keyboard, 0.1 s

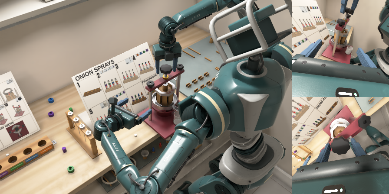R 64 784 1045, -2 100 2, 98 2 21, 62. L -60 854 893, 57 21 79, 81 0 -58, 109. Base. Camera 1057, -2 67 74, 100 3 0

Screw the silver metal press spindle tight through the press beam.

R> w1 q12
